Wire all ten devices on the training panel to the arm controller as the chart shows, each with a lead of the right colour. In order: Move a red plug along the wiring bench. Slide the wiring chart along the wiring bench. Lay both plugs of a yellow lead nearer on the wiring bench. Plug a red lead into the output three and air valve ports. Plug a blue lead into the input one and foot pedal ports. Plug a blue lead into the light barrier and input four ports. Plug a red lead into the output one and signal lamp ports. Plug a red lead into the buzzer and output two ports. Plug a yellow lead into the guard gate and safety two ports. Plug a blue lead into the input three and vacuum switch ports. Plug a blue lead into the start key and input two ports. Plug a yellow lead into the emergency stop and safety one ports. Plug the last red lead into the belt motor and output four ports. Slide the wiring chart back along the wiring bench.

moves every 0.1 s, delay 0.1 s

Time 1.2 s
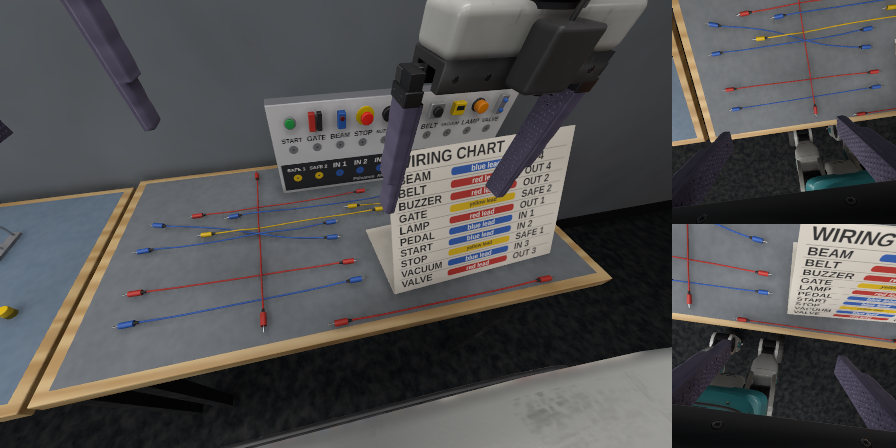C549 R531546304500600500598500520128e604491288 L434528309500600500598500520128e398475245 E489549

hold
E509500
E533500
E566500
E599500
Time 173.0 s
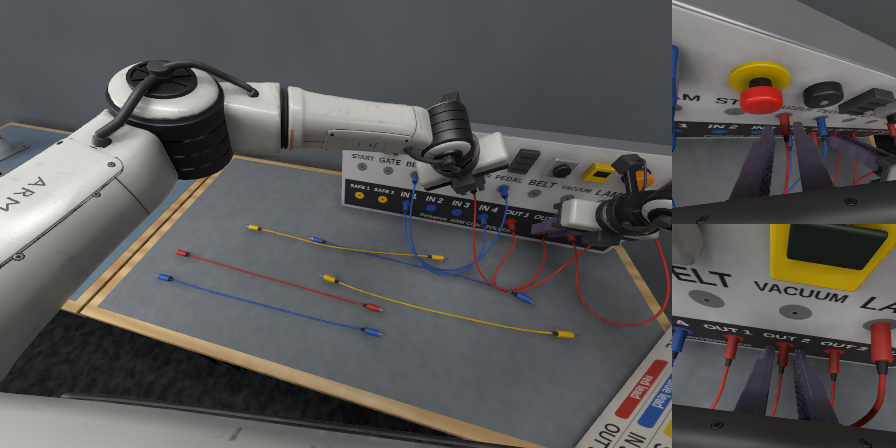C549 R623609341513585551597500475023e635528238 L573583351558570542581444481024e461523307 E506550

R498491489500501500500 L453493471500482507500
R497490488500502500500 L451495475500482507500
R496489487500503500500 L448498483500482507500
R496490486500503500500 L446501492499481508500
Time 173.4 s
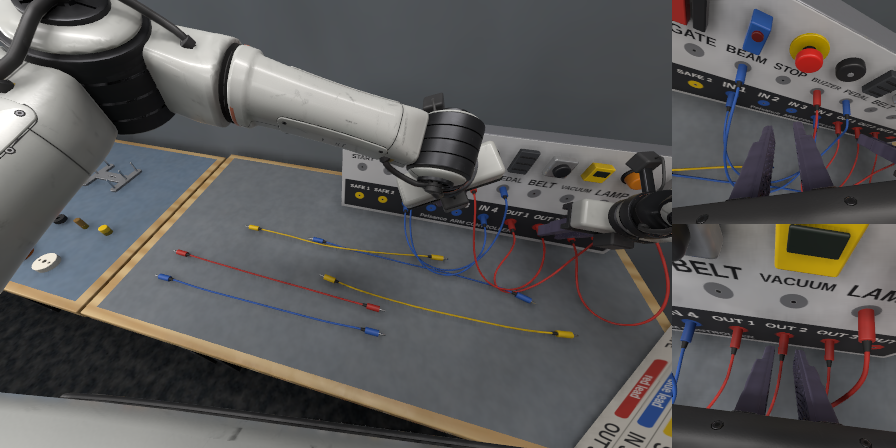C549 R622604336514585552596500473023e636529233 L553579338541573554587451500024e453511307 E506549

R496491486500504500500 L445503502498481508500
R497491485500504500500 L444504508497481508500
R496491486500504500500 L443505511497481508500
R496491486500504500500 L442505512497481507500
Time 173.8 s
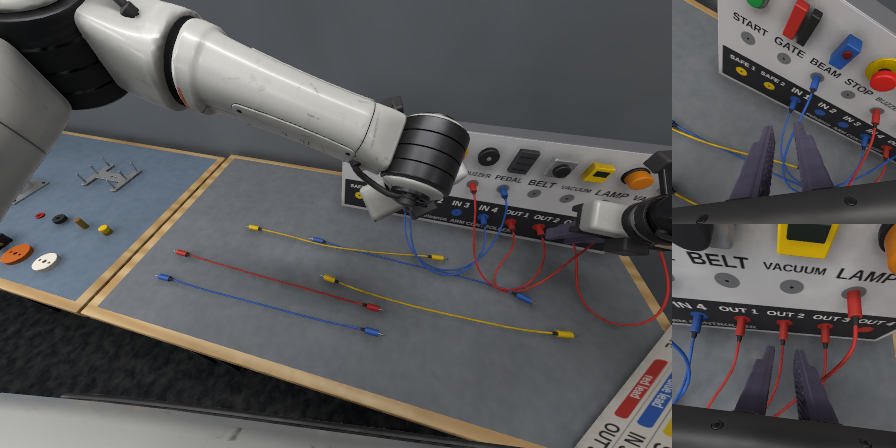C549 R621600330517584551595500468023e637530227 L530580338518578561588460525024e447506306 E506549

R496491486500505500500 L442505512497481507500
R496491486500505500500 L443505511496482507500
R496491485500504500500 L444505511496482507500
R496491486500504500500 L443505512496481506500
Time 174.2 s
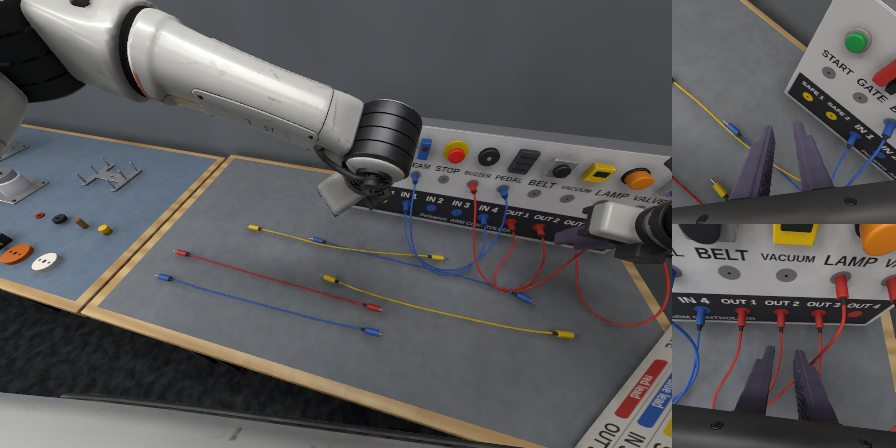C549 R619596324521584550592500461023e637531222 L505582343493581558581470550024e438505306 E506549

R497490486500505500500 L444504512496481506500e481499498
R496489487500505500500 L444505511495482506500e480498497
R497488488500504500500 L444505511495482505500
R497488489499504500500 L444504512495482505500
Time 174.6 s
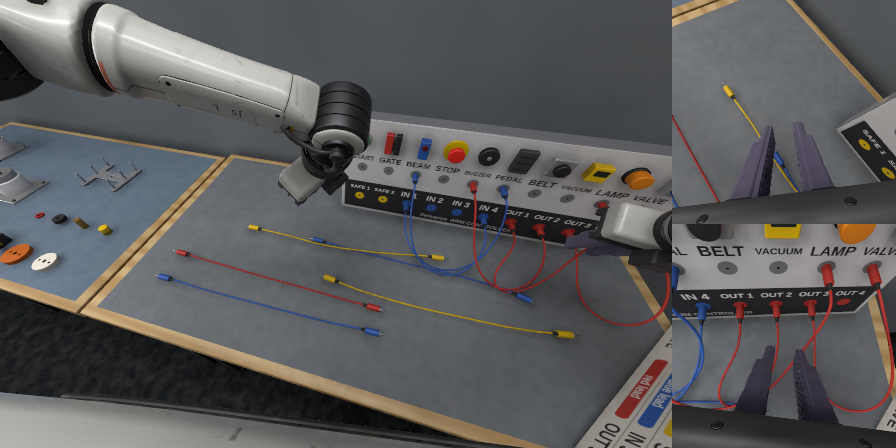C549 R617591318524584549589500455023e637532219 L480584348472583548566481572024e429505305 E506550

R497486491499505500500 L444505511494482505500
R498484493500505500500 L445506511494482504500
R498485494500504500500 L452516510495483504500
R499485495500504499500 L461530508495484504500
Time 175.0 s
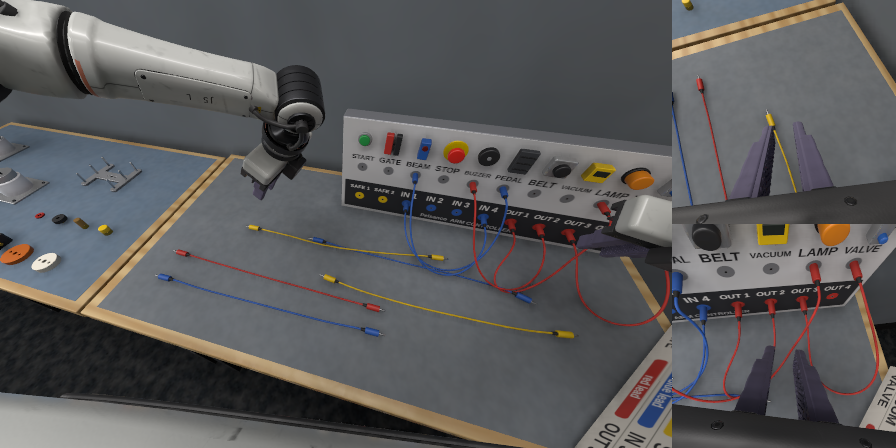C549 R616585313527584547586500449023e637532218 L456586353456584530545491589024e420508304 E506550

R499487496500503499500 L477543505496487503500
R499489497500503500500 L492550502497491502500
R499491497 L499546500499495501500
R500493498500502500500 L501535500499496500500
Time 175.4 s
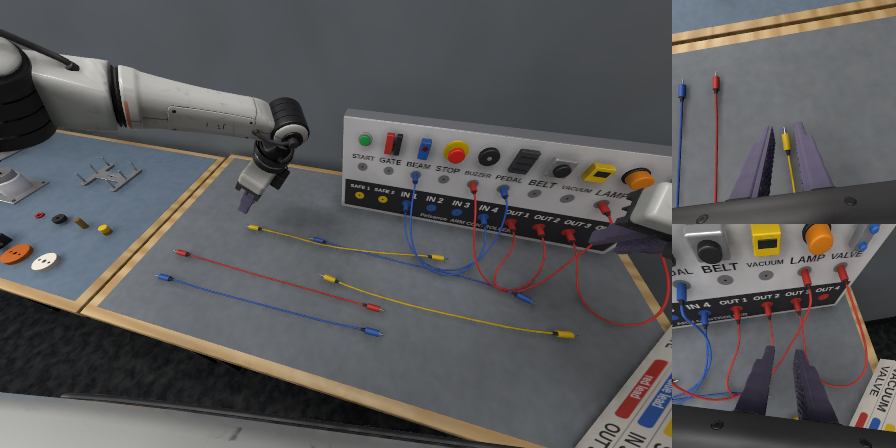C549 R616579311530584546583500445023e637531219 L445603355447584515526500597024e422519307 E506550

R500496498 L501520500500498500500
hold
hold
hold
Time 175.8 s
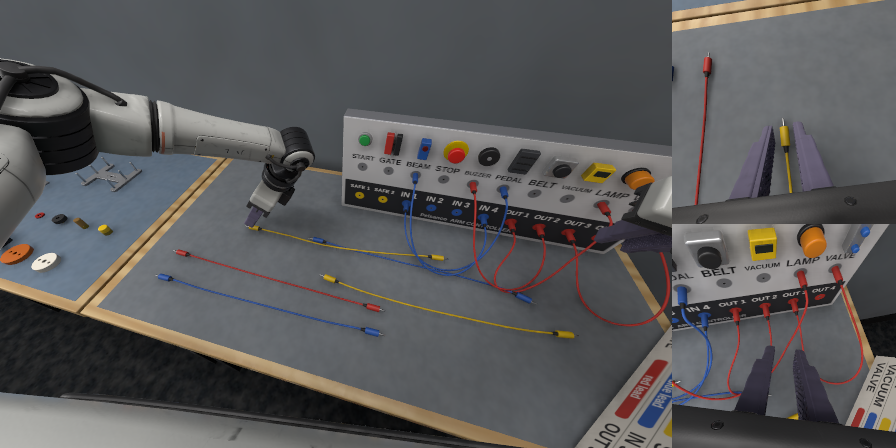C549 R615577311531584545582500443023e637531219 L445613355446583512523500597024e425525309 E506550

L499510500500501499500
L498519500
L498520500499501499500
L500516500
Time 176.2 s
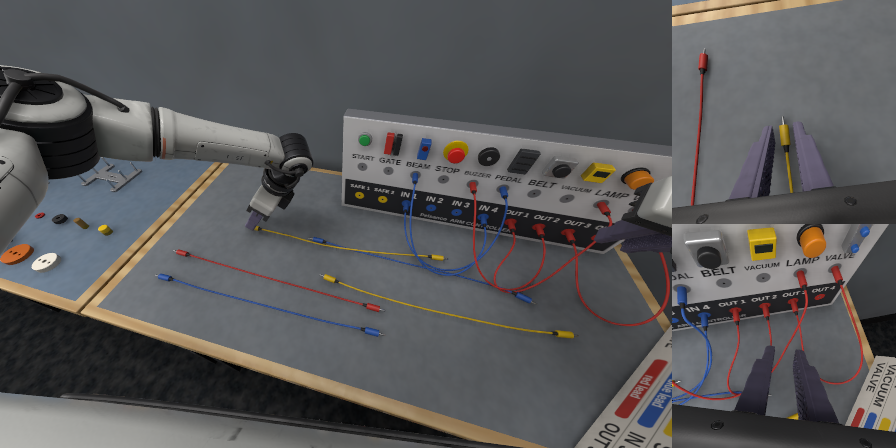C549 R615577311531584545582500443023e637531219 L444617355447584513523500597024e425527309 E506549

L501510500
hold
L500501500
L500501500500500500477
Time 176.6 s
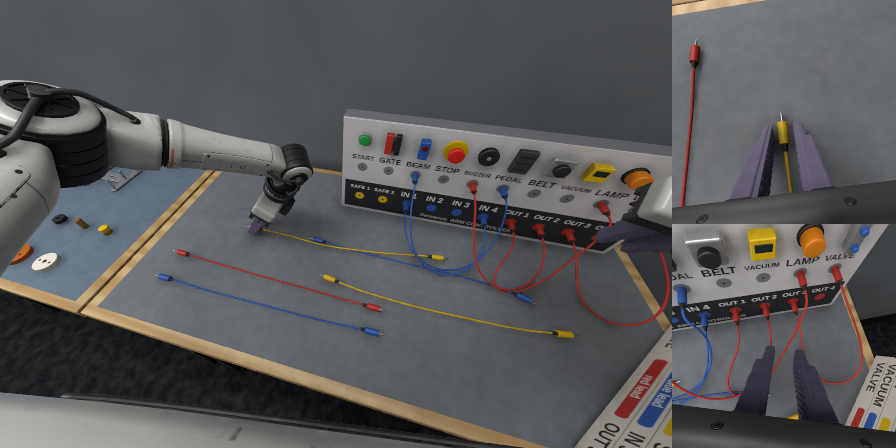C549 R615577311531584545582500443023e637531219 L444622355447584513524500597023e425530309 E506549

hold
hold
hold
hold
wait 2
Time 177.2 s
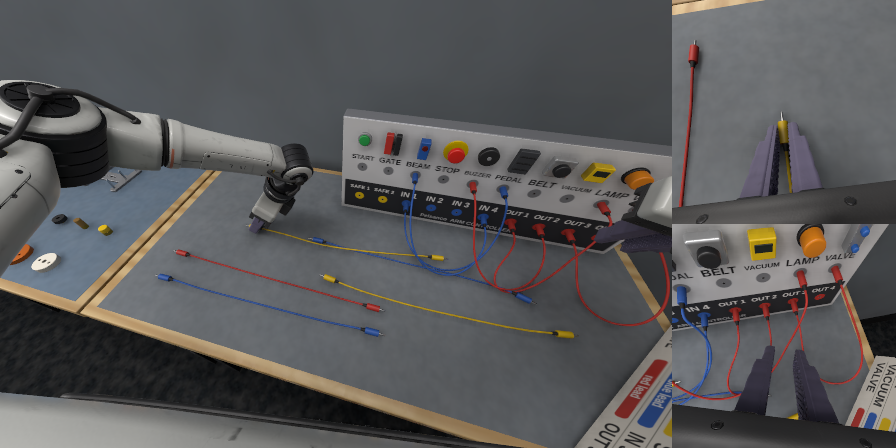C549 R615577311531584545582500443023e637531219 L445622355447584513524500597012e425530309 E506550

hold
hold
hold
hold
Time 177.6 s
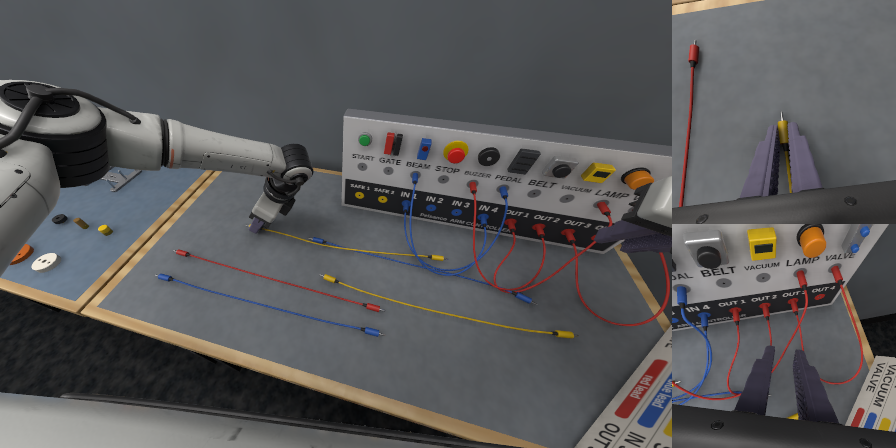C549 R615577311531584545582500443023e637531219 L445622355447584513524500597012e425530309 E506550

hold
hold
hold
L486491503
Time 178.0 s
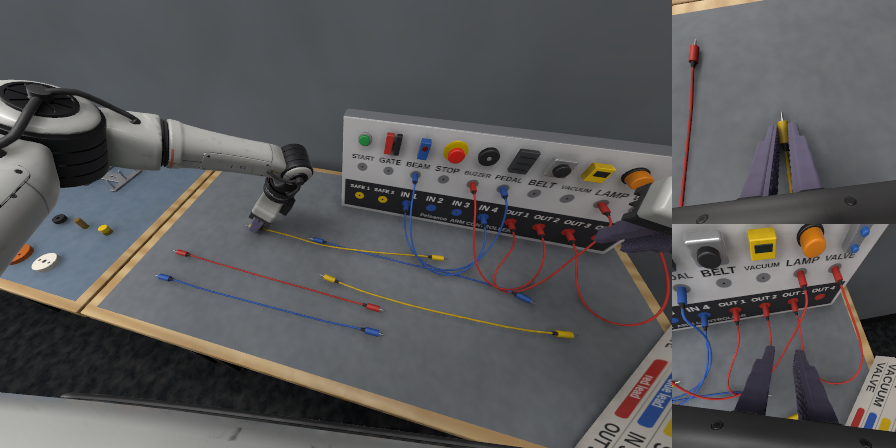C549 R615577311531584545582500443023e637531219 L445622355447584513524500597012e425530309 E506550

L472482507
L461485511
L454494512e473492491
L451498513e475494491
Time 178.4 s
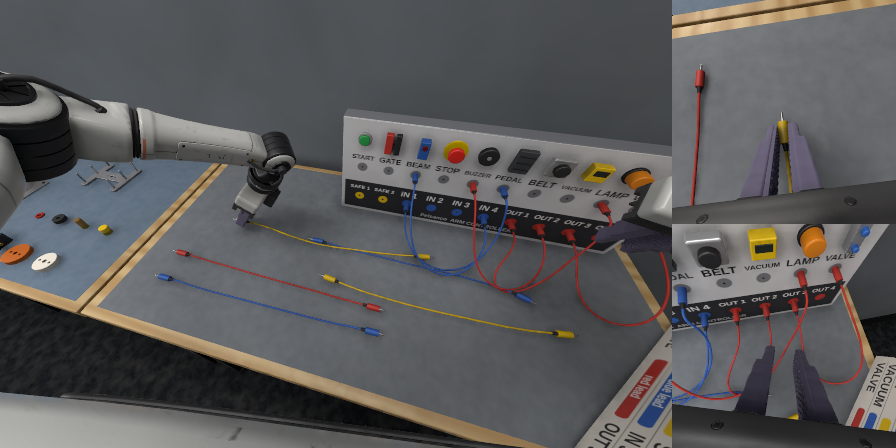C549 R615577311531584545583500444023e637531219 L434617358448584512524501597012e417526307 E506550

L453499513
L462500511
L473500508
L486499504e491504496
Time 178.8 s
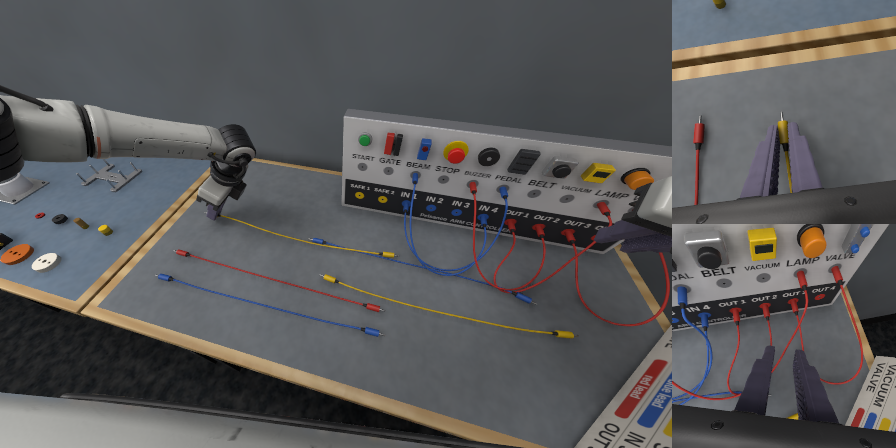C549 R615577311531584545583500443023e637531219 L415617363448584512524501597012e407525303 E506549

hold
L500500500
hold
hold
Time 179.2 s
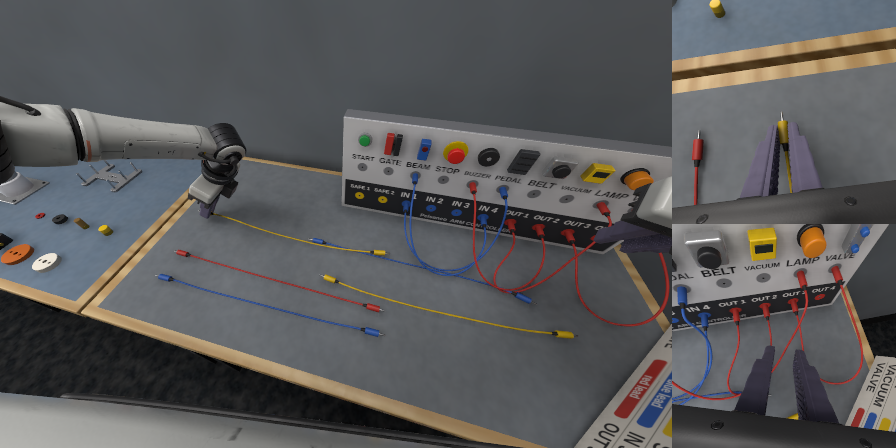C549 R615577311531584545582500443023e637531219 L411616364447584513524500597012e405526302 E506549

hold
hold
L500500499
hold
L500500500
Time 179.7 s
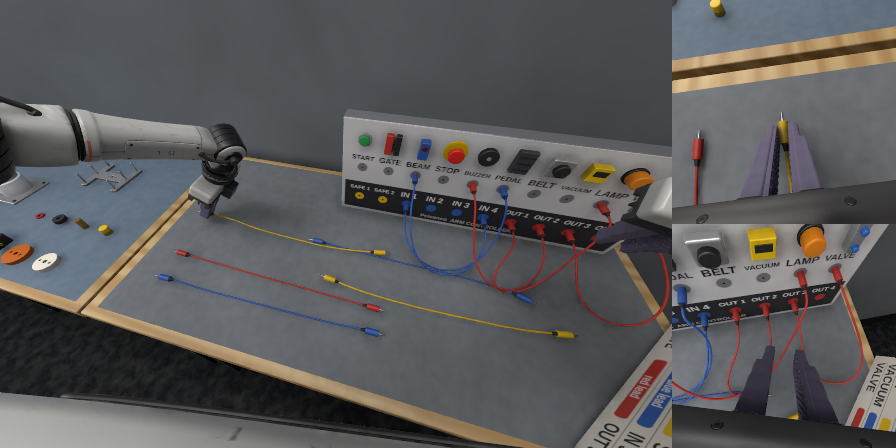C549 R615578311531584545582500443023e637531219 L411617364447584513524501597012e405526302 E506549

hold
hold
R486503504500504500503
R471506508500508500500
R459509512499511500500e491471559
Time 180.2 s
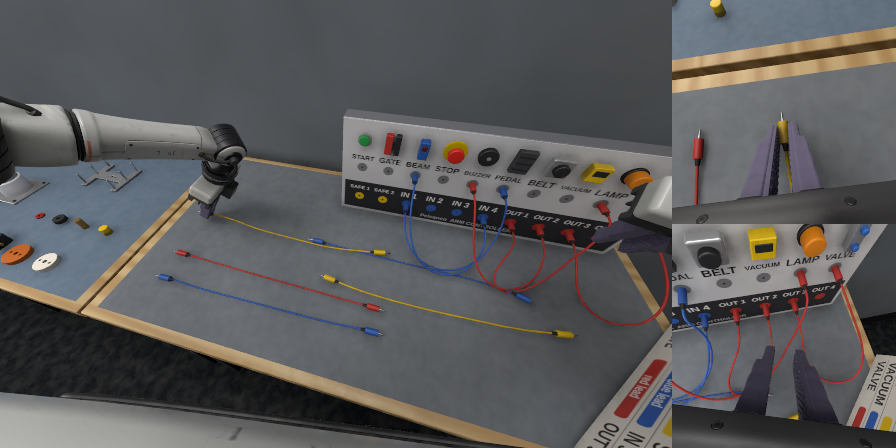C549 R613578312532584545581500441023e637530222 L411616364447584513524500597012e405526303 E506550

R452510513500512500500
R450509514500513500500
R449511513500514501500
R450511514500514501500
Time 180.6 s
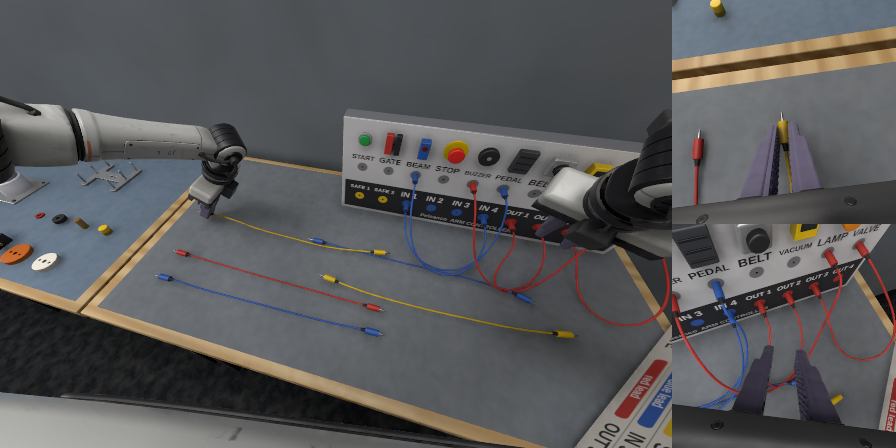C549 R594582317540583538569500428026e629518251 L411616364447584513524501597012e405526302 E506550

R449511514500513501500
R449510514500513501500e448496553
R449510514500513500500
R449511514500513500500e442498539
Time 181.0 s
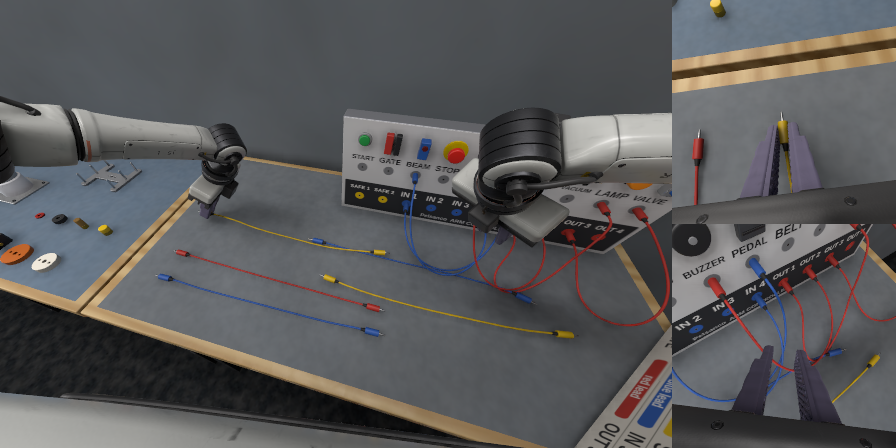C549 R569587324548584527550499414026e602514283 L411616364447584513524501597012e405526302 E506550

R449511514501513501500e441496531
R449510514501513501500e442501525
R449511514500513501500e439503520
R449513514500513501500e439505514
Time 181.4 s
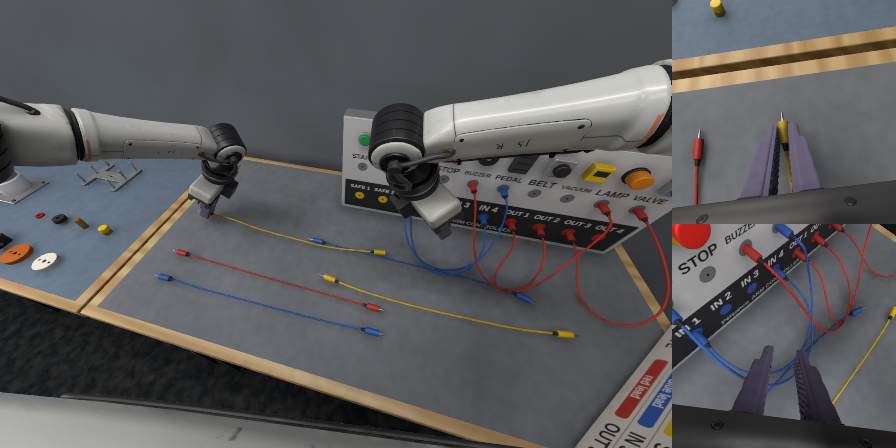C549 R549591329552584518534499406026e583514293 L411616364447584513524500597012e405526302 E506550

R452517514501513501500
R464529511501511500500
R478540507501509500500
R490541504501506501500
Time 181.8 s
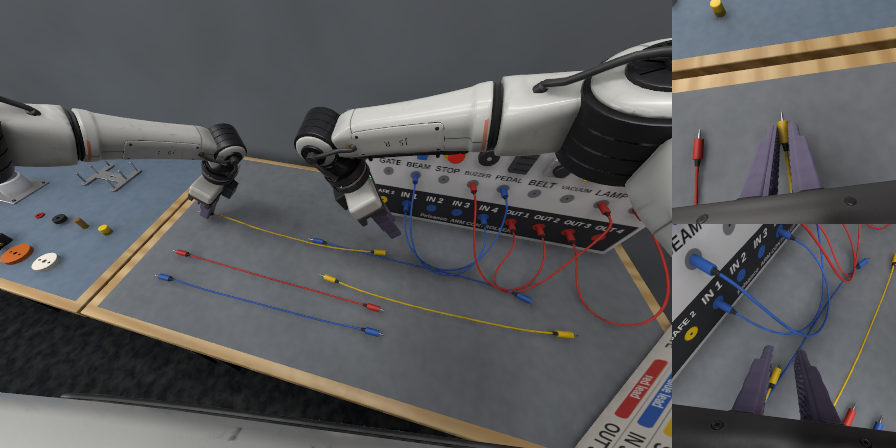C549 R530599334554584507514499401026e557521298 L411616364447584513524500597012e405526302 E506549

R497534502501503501500
R501519501
R501506500
hold
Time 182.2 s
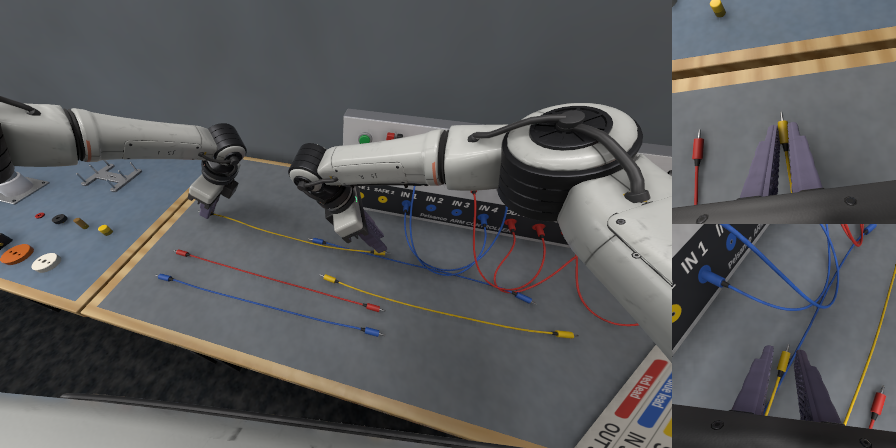C549 R527613335555584504507500400026e551530298 L411616364447584513524501597012e405526302 E506549

hold
hold
hold
R500508500499500500496
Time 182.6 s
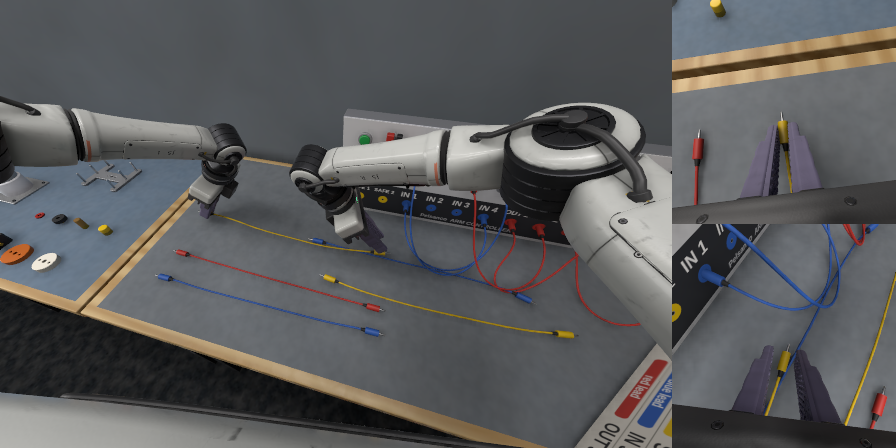C549 R527613335554584505508500400026e552530298 L411616364447584513524501597012e405526302 E506550

R500516500
R500518499
R500515499
R500508500
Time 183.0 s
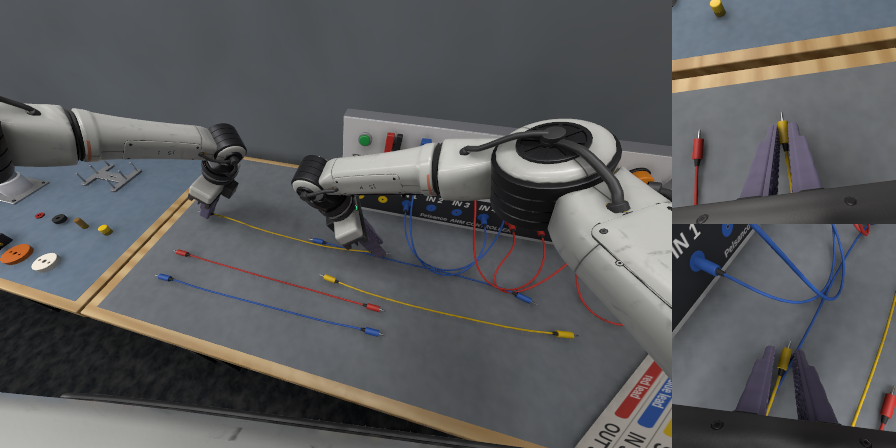C549 R527619335555584504508499400022e550534298 L411616364447584513524501597012e405526302 E506550

R500503500
hold
R500500500500501500477
hold
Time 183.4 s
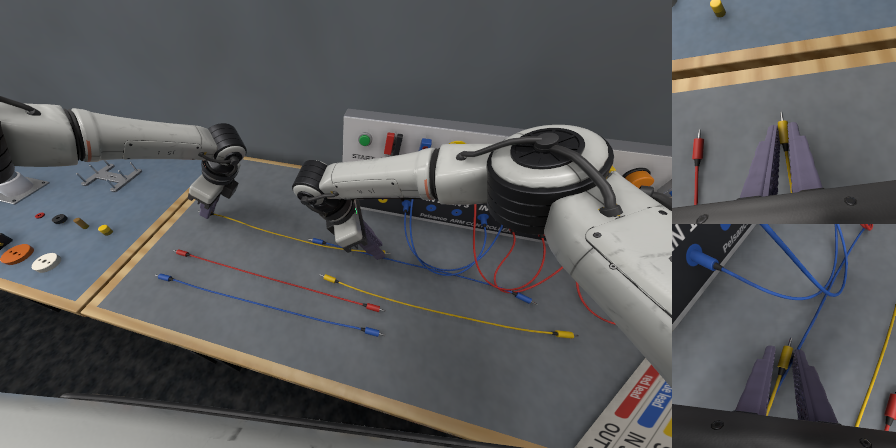C549 R527621335554584504508499400014e550535298 L411616364447584513524501597012e405526302 E506550

hold
hold
hold
hold
R500496507
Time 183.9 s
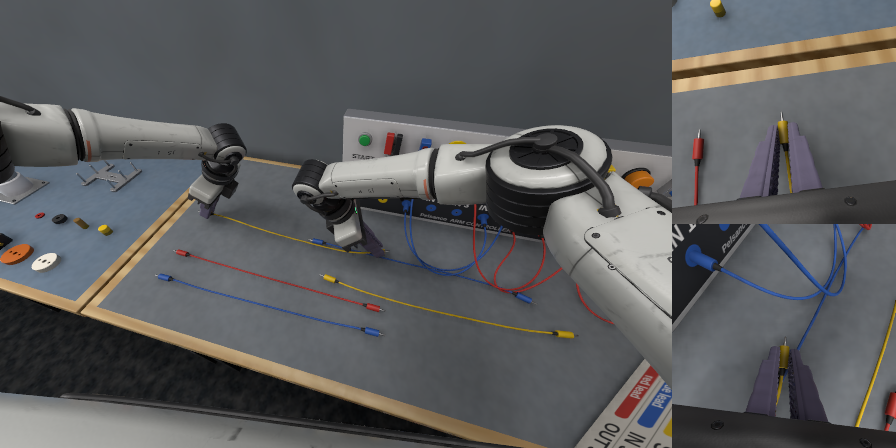C549 R527621335554584503507499400012e550535298 L411616364447584513524501597012e405526302 E506549

R500493514
R499498514
R499505511501499500510
R499505507501499500507
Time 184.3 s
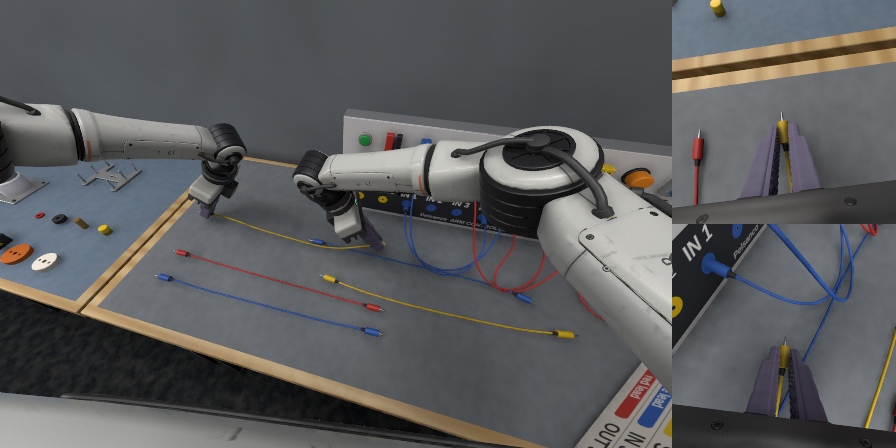C549 R527619339554584503507499400012e548536297 L411616364447584513524501597012e405526302 E506550

R500502502
hold
hold
R500502501
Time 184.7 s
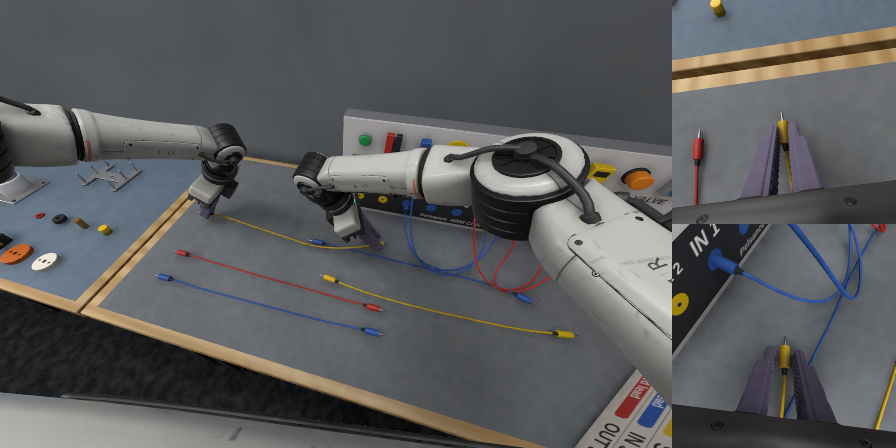C549 R527621341554584504507500400022e546537297 L411616364447584513524501597012e405526302 E506550

R500504500
hold
R500501500
R500500501500500500481
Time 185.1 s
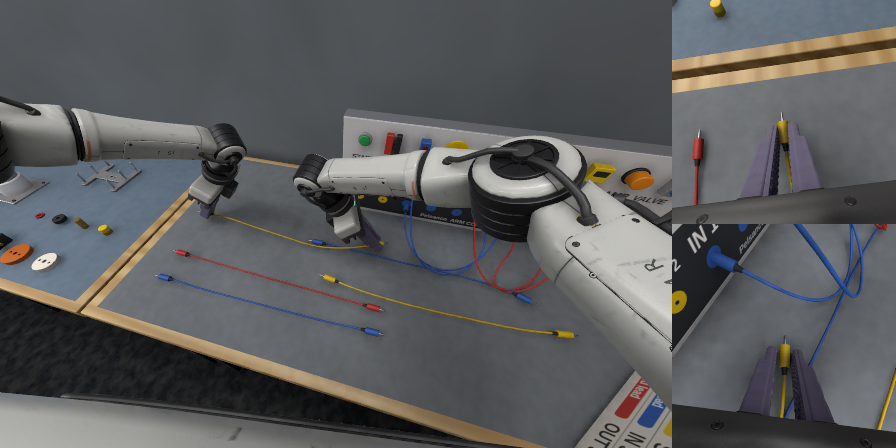C549 R527622341554584504507500400019e546538297 L411616364447584513524501597012e405526302 E506550

hold
R500500500
hold
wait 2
R497489502503494501500 L513492498502505499500
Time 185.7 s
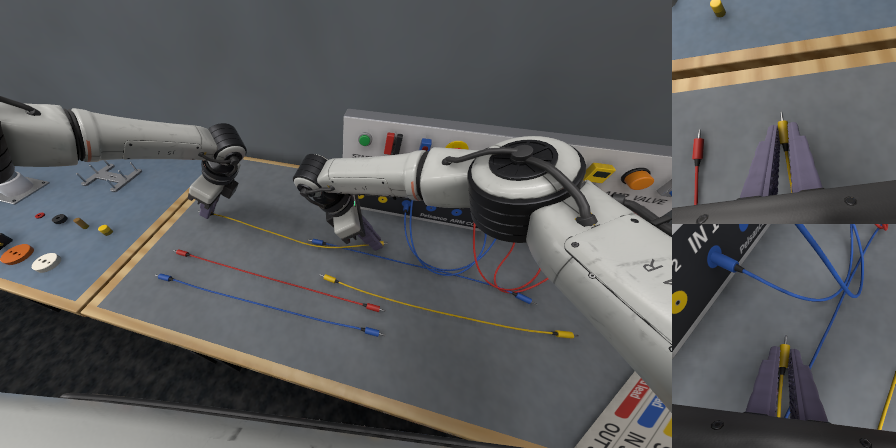C549 R527622341554584504507500400012e546538297 L411616364447584513524501597012e405526302 E506549

R494478504505489501500 L528484497504510498500
R496475503507486502500 L536480496505514497500
R498478503507484503500 L538482496505516497500
R500481504507483503500 L540482497505517496500
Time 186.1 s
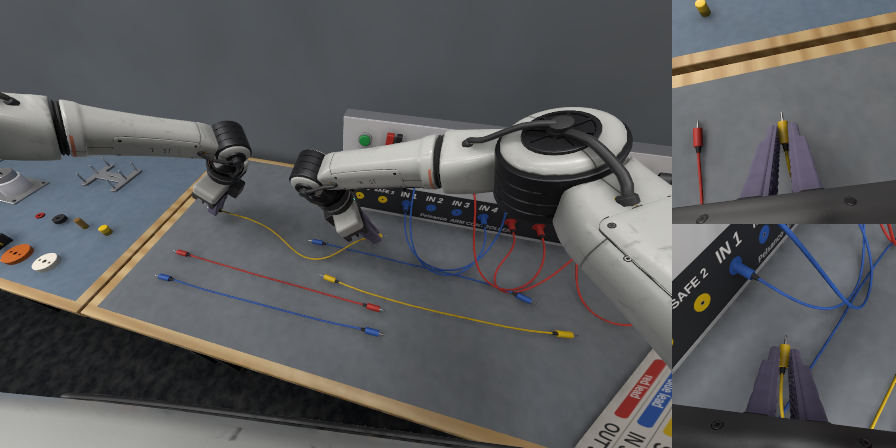C549 R525614343550584520525509403012e555527298 L423610363453584526539494592012e403521301 E506549

R501483503507484503500 L540482497505516496500
R501485503507484504500 L540482496505516496500
R501485503507484504500 L540483495505517496500
R502488503505487503500 L541483496505517496500e501489498
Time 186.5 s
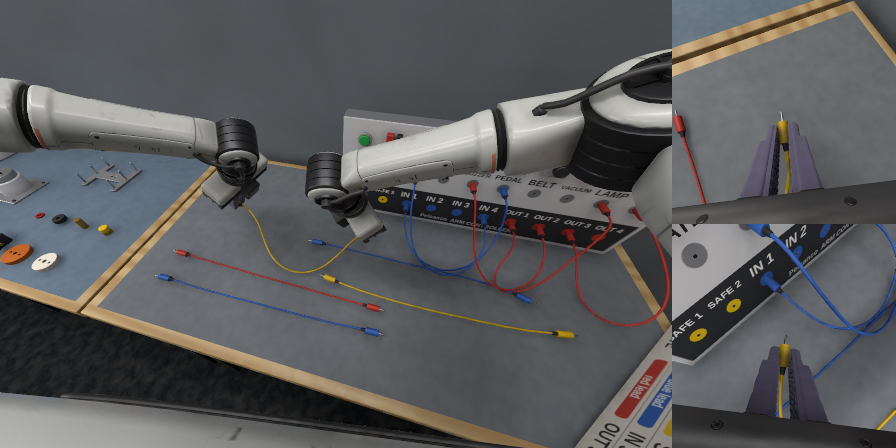C549 R525607344540583539545519413012e563520297 L438603361465584541558485580012e402517299 E506549

R501491502504490502500 L541484496505517496500e503489499
R501492502503492502500 L542485496504517495500
R501492502503492502500 L542486495503517494500
R501493501503492502500 L543486495503517494500
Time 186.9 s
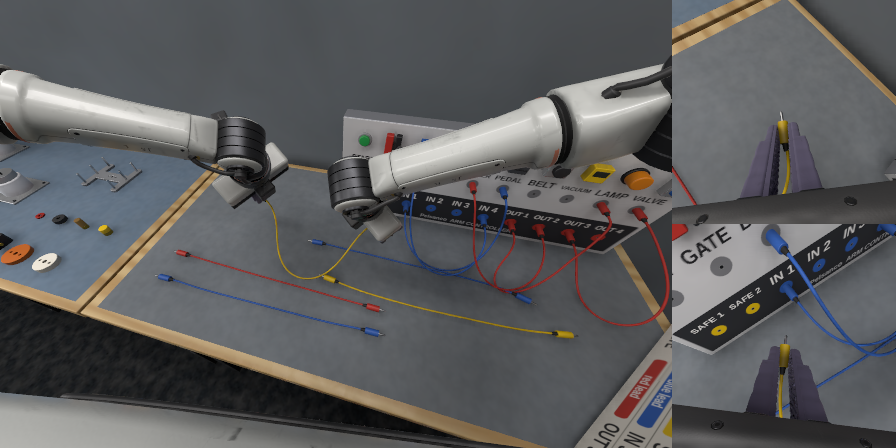C549 R526602345529581551558527423012e572515295 L456596359482582554575476561012e403513299 E506550

R502493501503491502500 L543487495504517494500
R502493502503491503500 L543488495503517494500
R501495503503491504500 L544489494502517494500e506498502
R501498505504488505500 L544489494502517494500e506497502
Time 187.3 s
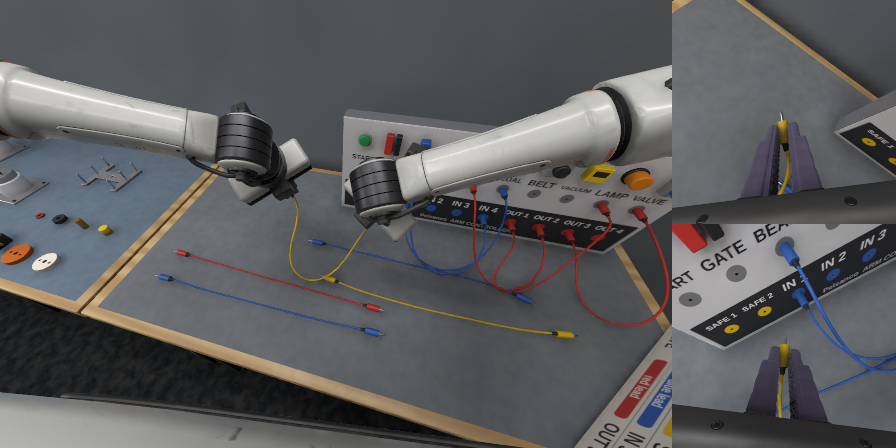C549 R526599345519580558566533433012e580512293 L475590357504580560586467539012e403513299 E506550

R502500506505485506500 L544490494503517493500e504500502
R502504507504484507500 L545491494502517493500
R501508508504483507500 L545492495502517493500
R501512510504483508500 L545494497501517493500
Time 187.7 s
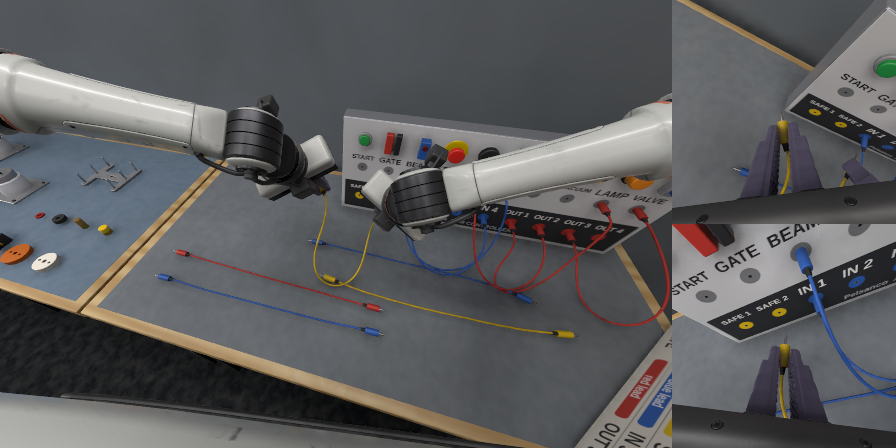C549 R527599348499577564575543450012e592513289 L495586354527577559589457515012e406512300 E506550

R501514510504484508500 L544497498501517493500
R501511510503487506500 L545499499500517493500e516506508
R501509509502490504500e515514492 L544501501500516493500e518505508
R501508509501493503500e511514494 L538502505500514494500e519506508
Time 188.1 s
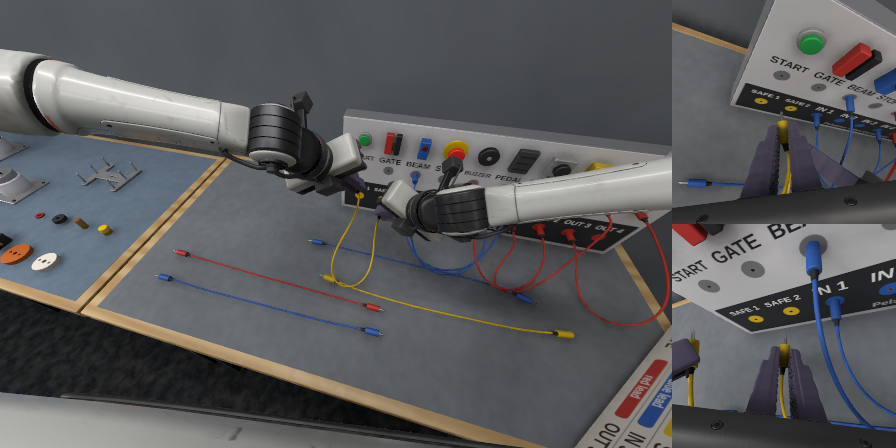C549 R527604352476572566580553471012e604520283 L514584353548572550586449492012e412515303 E506550

R503508511501495502500e508514496 L531503510500510496500e517507507
R504509515501497501500e502512500 L520503517499506497500
R505510518e499510502 L511503520
R503507513 L503503513
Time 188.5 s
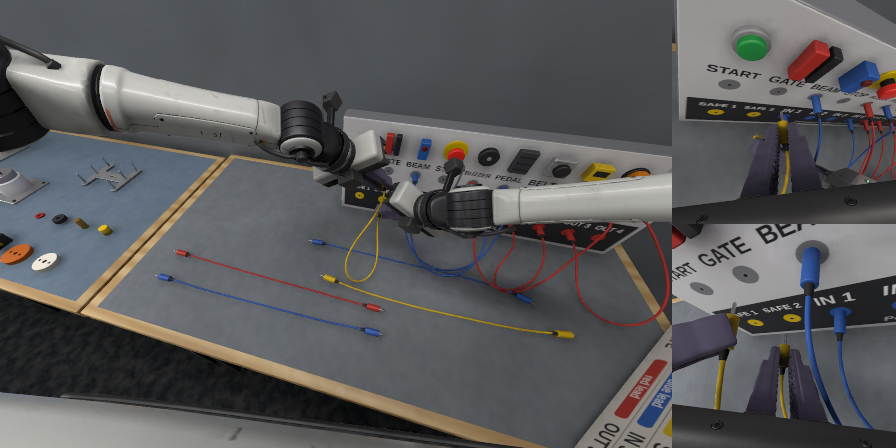C549 R529609358468570564580556479012e607527282 L529585359560569540579443479012e421518307 E506549

L500501504
hold
hold
hold
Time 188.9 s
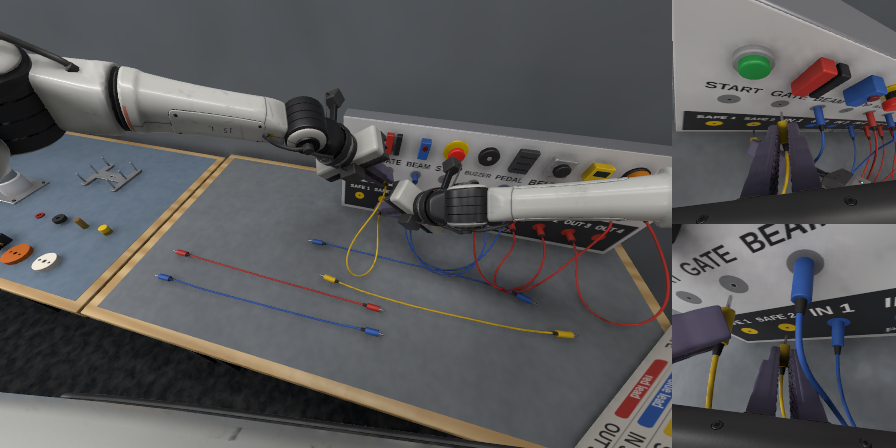C549 R529610361468570564580556479011e607527282 L529586361560569540579443479012e422518307 E506549

L500500501
R501499502 L500500503
R501499505 L501501505
R501500506 L502501505
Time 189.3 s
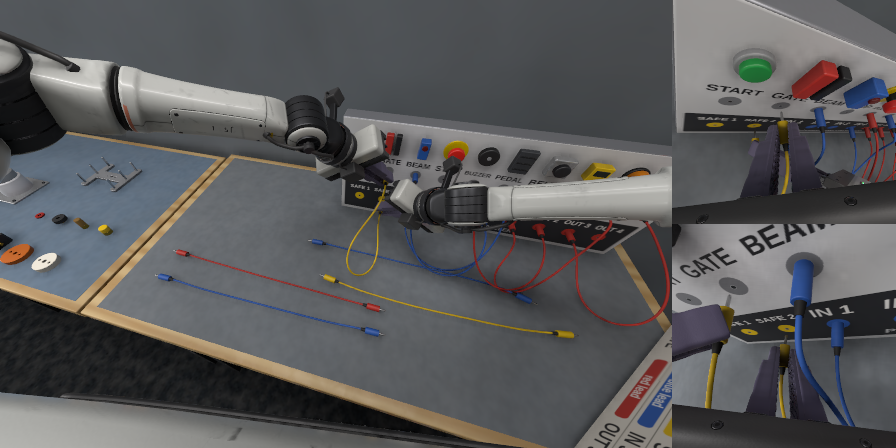C549 R529610361468570565580556479011e607527282 L529586362560569540579443479012e422518307 E506549

R502500506 L502500505
R502499505 L501500505
R501499505 L501500505
R501500506 L501500506
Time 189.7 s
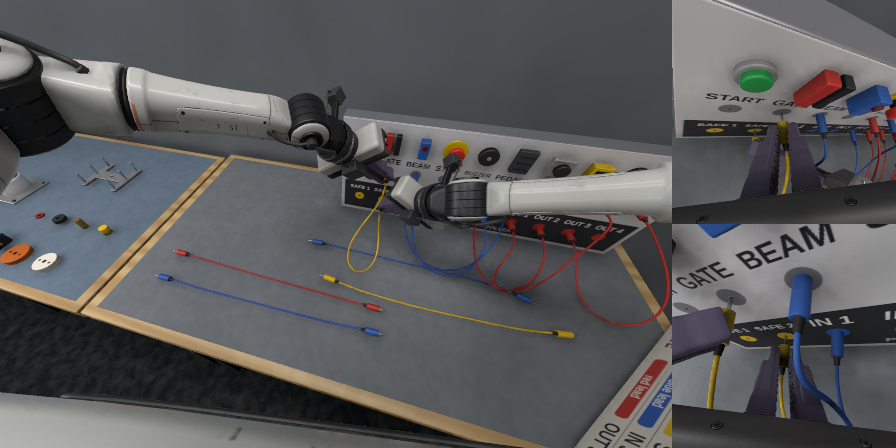C549 R530610363468570564580556479011e606527283 L530586364560569540579443479012e423519308 E506550

R502500507 L501500507
R503499508 L501500508
R504499509 L501500509
R504499508 L500500509
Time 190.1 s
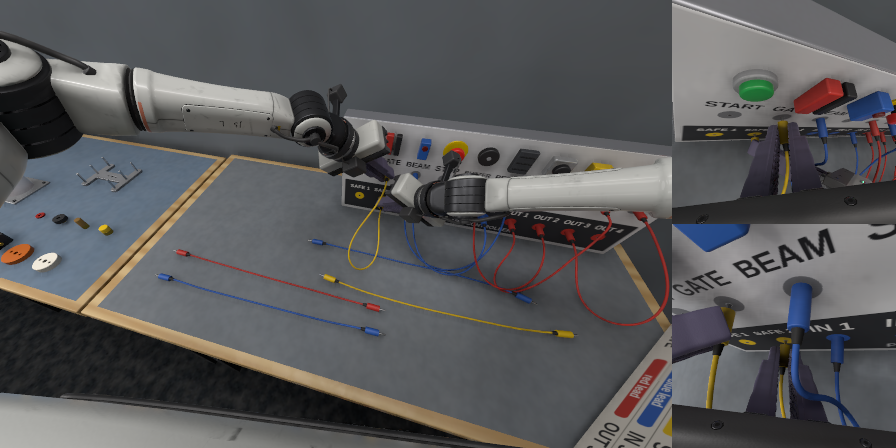C549 R530610365468570564580556479011e605526284 L530586366560569540579443479012e424520308 E506550

R505500510 L500500511
R506500511 L500501512
R506499511 L500501512
L500501512
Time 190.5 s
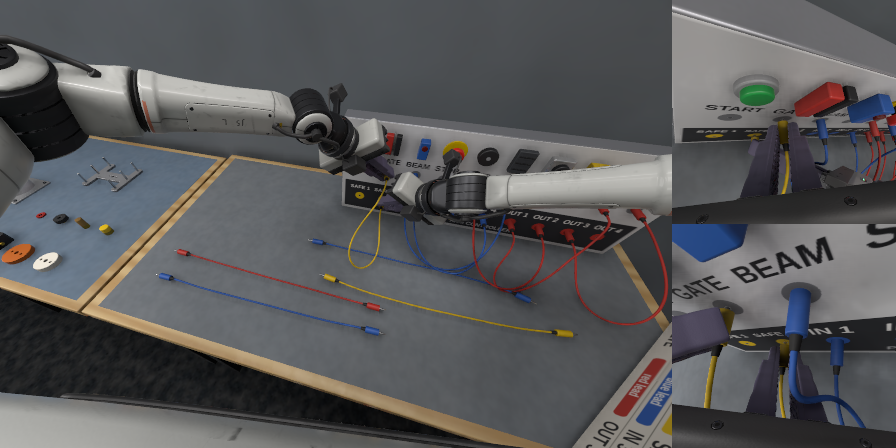C549 R531610366467570563580556479011e605526284 L531586367561569539579443479012e425521309 E506549

R505500510 L500500508
R503500506 L500500505
R501499503 L500500503
R500499502501501500500 L500500502
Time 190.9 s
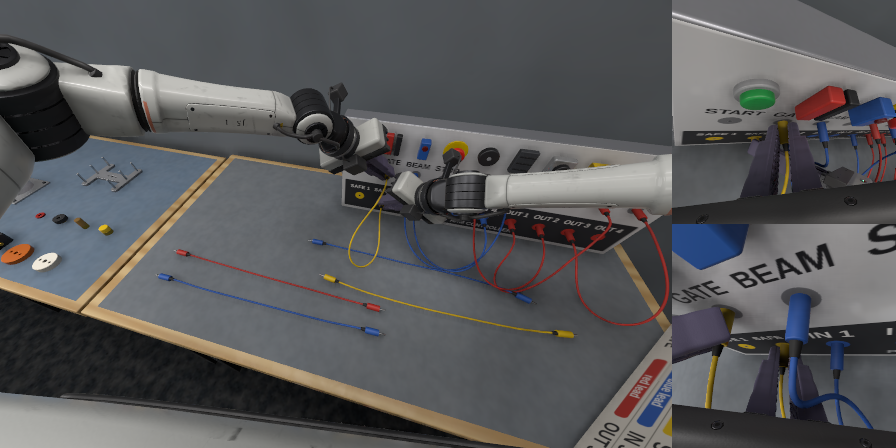C549 R531610367468570564580556479011e604526284 L531586367560569539579443479012e425521309 E506549

hold
hold
L500500500500500500500
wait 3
R501499502501500500512 L500500500500500500512
hold
hold
